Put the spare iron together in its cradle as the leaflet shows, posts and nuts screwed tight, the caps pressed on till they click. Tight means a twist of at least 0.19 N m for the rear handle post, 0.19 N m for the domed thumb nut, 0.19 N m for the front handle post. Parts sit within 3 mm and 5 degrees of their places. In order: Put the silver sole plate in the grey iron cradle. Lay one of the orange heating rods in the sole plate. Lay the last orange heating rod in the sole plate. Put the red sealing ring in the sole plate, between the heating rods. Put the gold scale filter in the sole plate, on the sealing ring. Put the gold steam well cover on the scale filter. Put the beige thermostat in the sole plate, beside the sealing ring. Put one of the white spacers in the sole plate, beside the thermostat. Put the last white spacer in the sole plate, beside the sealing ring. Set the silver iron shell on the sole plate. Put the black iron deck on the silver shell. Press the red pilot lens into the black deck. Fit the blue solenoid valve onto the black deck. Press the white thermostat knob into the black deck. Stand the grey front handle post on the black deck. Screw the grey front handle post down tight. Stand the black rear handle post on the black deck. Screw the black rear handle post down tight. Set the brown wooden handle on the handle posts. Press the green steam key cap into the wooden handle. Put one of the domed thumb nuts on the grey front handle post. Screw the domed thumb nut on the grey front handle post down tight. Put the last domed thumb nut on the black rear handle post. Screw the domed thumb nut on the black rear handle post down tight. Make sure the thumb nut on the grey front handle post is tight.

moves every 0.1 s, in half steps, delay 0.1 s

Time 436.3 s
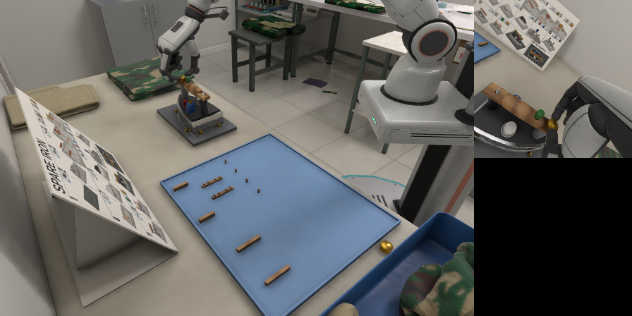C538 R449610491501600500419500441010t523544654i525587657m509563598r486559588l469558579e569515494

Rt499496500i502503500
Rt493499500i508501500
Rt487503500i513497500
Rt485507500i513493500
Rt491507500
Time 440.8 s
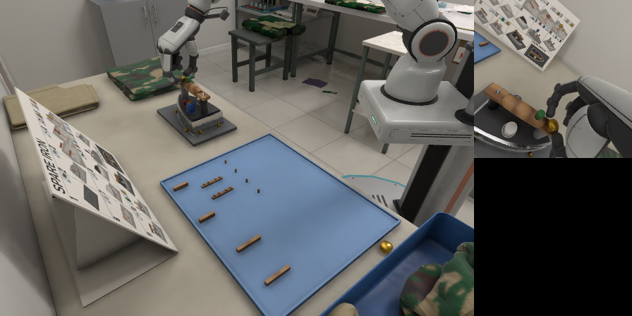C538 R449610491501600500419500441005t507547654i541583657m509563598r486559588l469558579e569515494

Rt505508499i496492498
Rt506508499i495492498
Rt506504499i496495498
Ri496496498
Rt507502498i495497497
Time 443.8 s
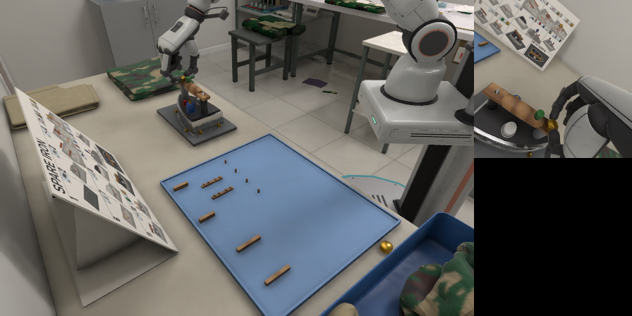C538 R449610491501600500419500441007t521546654i528585657m509563598r486559588l469558579e569515494

Rt503499500i497501500
Rt501496500i499504500
Rt501495500i501505500
Rt496496500i504503500
Rt490500500i510499500
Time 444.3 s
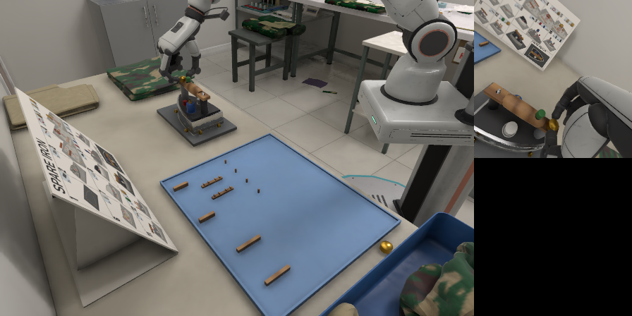C538 R449610491501600500419500441014t523541654i527590657m509563598r486559588l469558579e569515494

Rt486505500i514495500
Rt487508500i511493500
Rt494507500i505493500
Rt501507499i499493498
Rt506508498i495491497
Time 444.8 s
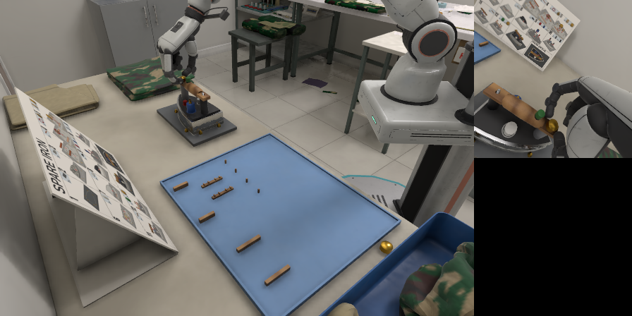C538 R449610491501600500419500441001t508550654i541582657m509563598r486559588l469558579e569515494

Rt507506499
Ri496495499
Rt506503499i496496498
R502502500t507502499i495497498
Rt509501498i494497497
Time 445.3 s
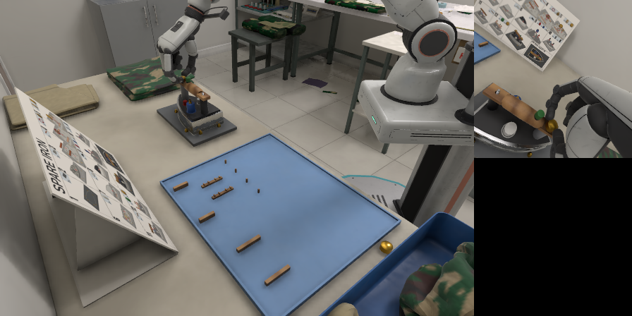C538 R449610491501600500419500441000t511551654i537581657m509563598r486559588l469558579e569515494

Rt510502498i493497497
Rt510503498i493497497
Rt509504498i494496498
Rt508505498i496495498
Rt504499500i497501500
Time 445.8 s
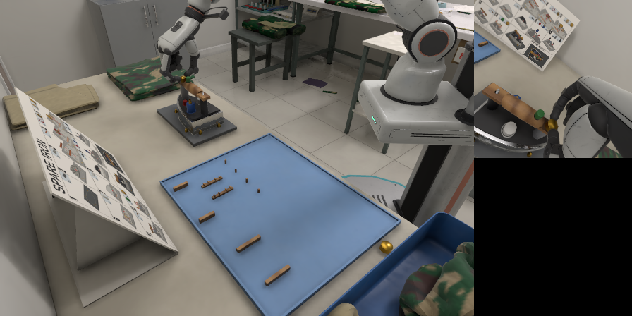C538 R449610491501600500419500441007t522546654i527585657m509563598r486559588l469558579e569515494

Rt503497500i499503500
Rt502495500i500505500
Rt499496500i502504500
Rt492499500i507501500
Rt486503500i512496500
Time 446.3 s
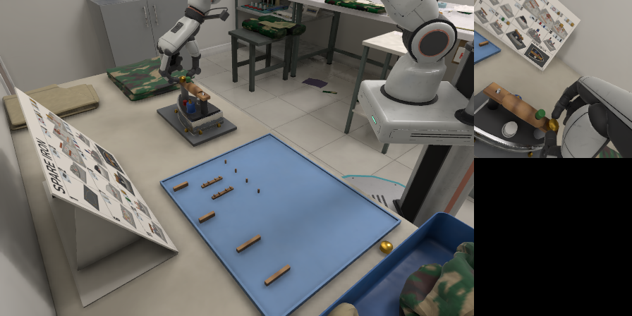C538 R449610491501600500419500441015t521541654i529590657m509563598r486559588l469558579e569515494

Rt485507500i513493500
Rt491507500i508493500
Rt498507499i501494499
Rt504508499i496493498
Rt506508498i494491497
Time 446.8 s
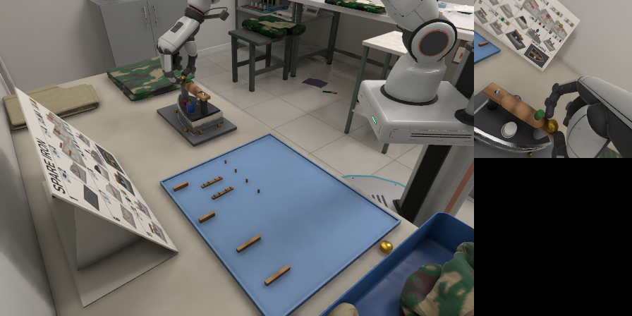C538 R449610491501600500419500441000t508551654i540581656m509563598r486559588l469558579e569515494

Rt506504499i496494498
Rt506503499i496496498
Rt507502499
Rt509502498i495497497
Rt510502498i494497497
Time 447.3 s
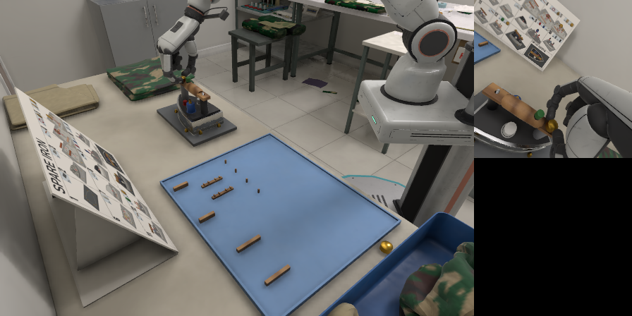C538 R449610491501600500419500441001t512550654i536582657m509563598r486559588l469558579e569515494

Rt510502498i493497497
Rt510504498i494496497
Rt509505498i495495498
Rt508505498
Rt503498500i498501500
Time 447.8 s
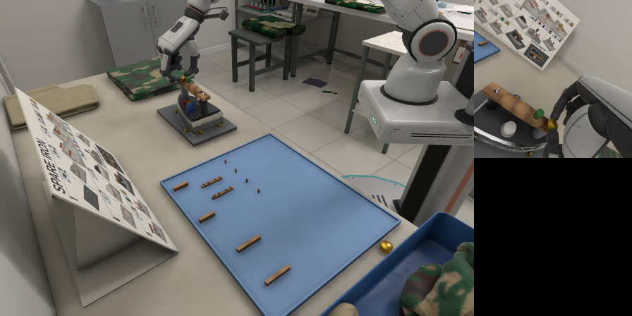C538 R449610491501600500419500441007t523546654i526585657m509563598r486559588l469558579e569515494

Rt501495500i499505500
Rt500495500i500505500
Rt495497500i505502500
Rt489501500i511498500
Rt486506500i514494500
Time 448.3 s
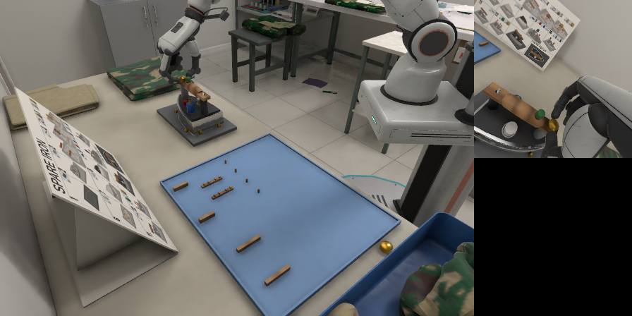C538 R449610491501600500419500441014t518541654i532589657m509563598r486559588l469558579e569515494

Rt488507500i510494500
Rt495507500i503494499
Rt502508499i498493498
Rt506508498i495491497
Rt507505499
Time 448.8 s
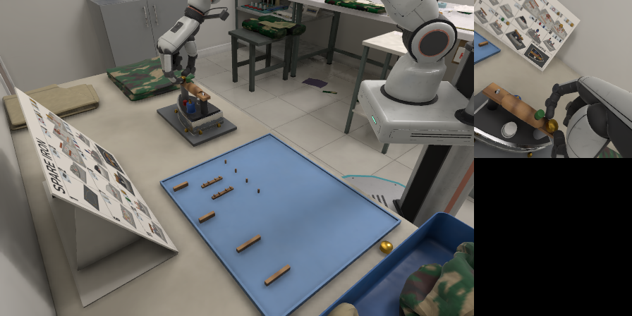C538 R449610491501600500419500441000t509552654i539580656m509563598r486559588l469558579e569515494

Ri496496498
Rt507503499
Rt508502498i495497497
Rt509502498i494497497
Rt509502498i493497498
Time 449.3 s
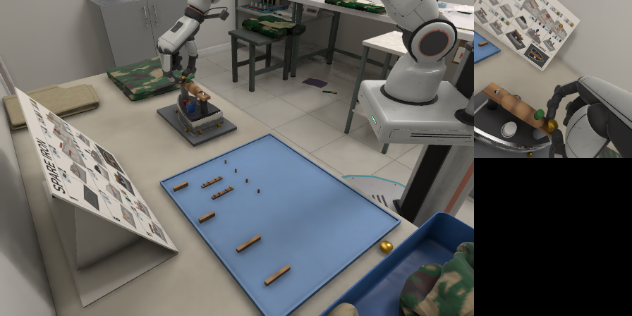C538 R449610491501600500419500441003t514549654i535583657m509563598r486559588l469558579e569515494

Rt510503498i494496498
Rt510504497i495495497
Ri496495497
Rt504499500i497501500
Rt502496500i498504500
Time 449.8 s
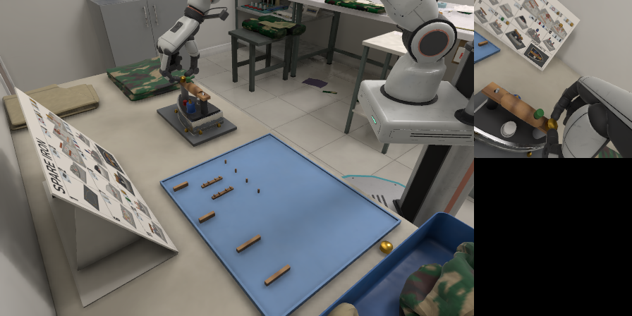C538 R449610491501600500419500441008t523545654i526586657m509563598r486559588l469558579e569515494

Rt502495500i500505500
Rt498496500i503503500
R502498500t491500500i509500500
Rt486504500i513496500
Rt486507500i512493500
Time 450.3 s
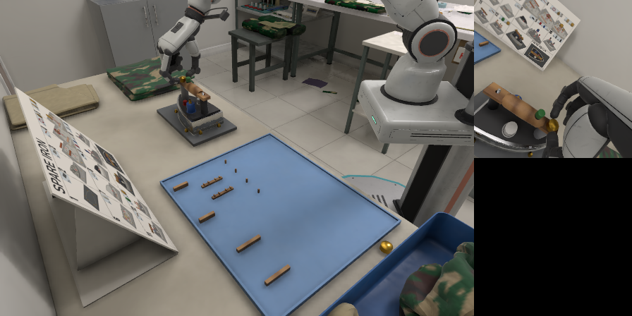C538 R449610491501600500419500441012t515542654i535589657m509563598r486559588l469558579e569515494

Rt492507500i506493500
Rt499508500i500493499
Rt505508499i496492498
Rt506508498i494491497
Rt506504498i495493497
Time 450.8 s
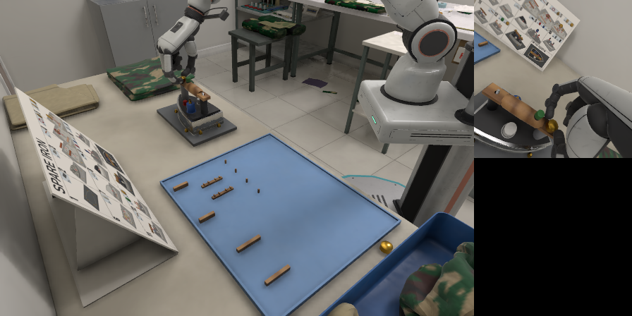C538 R449610491501600500419500442000t509552654i539580657m509563598r486559588l469558579e569515494

Rt506503499i496496498
Rt507502498i495497497
Rt509502498i495497497
Rt510502498i494497497
Rt510503498i494497497
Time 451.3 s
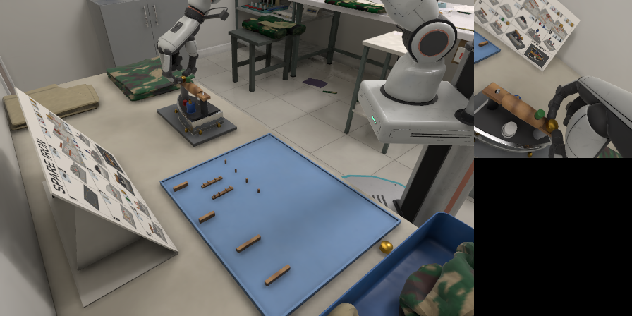C538 R449610491501600500419500441004t514548654i534583657m509563598r486559588l469558579e569515494

Rt510504498i494496498
Rt509505498i495495498
hold
Rt504497500i499502500
Rt503494500i500505500
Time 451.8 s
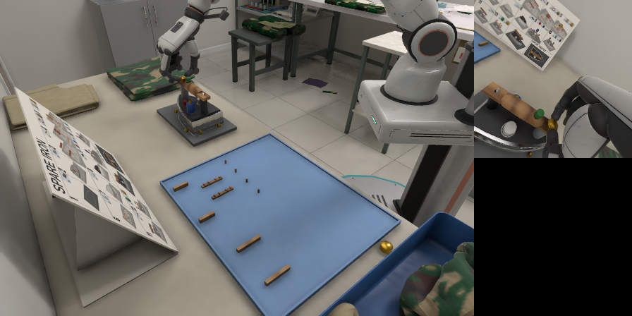C538 R449610491501600500419500441008t522545655i525586657m509563598r486559588l469558579e569515494

Rt500495500i501504500
Rt494498500i506502500
Rt488503500i512497500
Rt486506499i514494499
Rt489507499i508493499
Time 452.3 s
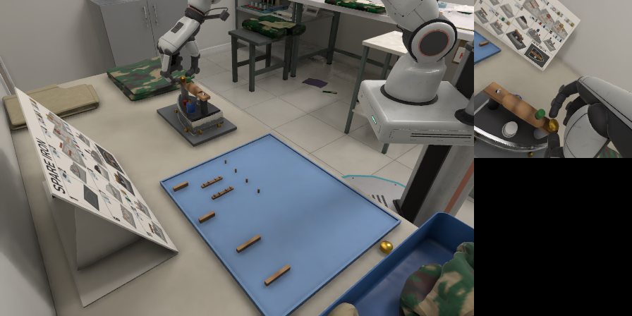C538 R449610491501600500419500441010t512544654i538587657m509563598r486559588l469558579e569515494

Rt496507499i502494499
Rt503508500i497493499
Rt506508499i495491498
Rt506505499
Rt506503499i496496498
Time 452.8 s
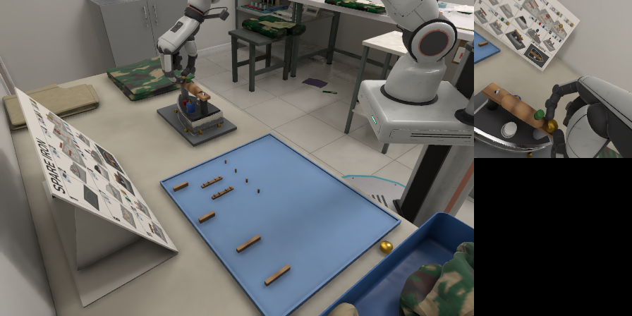C538 R449610491501600500419500442000t510552654i539579657m509563598r486559588l469558579e569515494

Rt506502499i495497498
Rt508502498i495497497
Rt509502498i494497497
Rt511502498i494497497
Rt511503498i493497497
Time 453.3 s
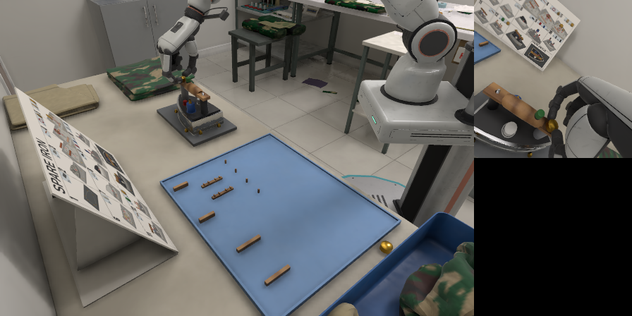C538 R449610491501600500419500441004t514548654i532584657m509563598r486559588l469558579e569515494

Rt511504498
Rt510504498i497495497
Rt506504499i498495498
Rt503500500i499499499
Rt502495500i500504500
